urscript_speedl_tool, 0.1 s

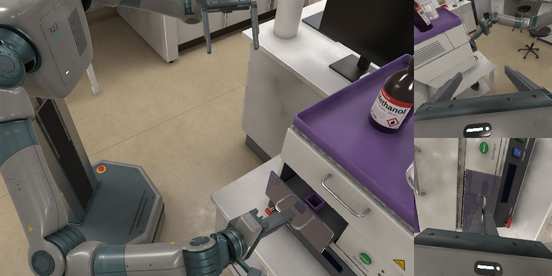R 202 749 403, 79 31 53, -25 95 -18, 8. L 81 579 861, 10 60 -79, -99 4 -10, 128. Camera 1748, 1 75 66, 100 -1 0

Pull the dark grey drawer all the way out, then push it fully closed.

speedl(in_tool([-0.009, -0.023, 0.072, 0.00, 0.00, 0.00]), a=5) # right
rq_move(254) # right
speedl(in_tool([-0.002, -0.003, -0.001, 0.00, 0.00, 0.00]), a=5) # left
rq_move(0) # left
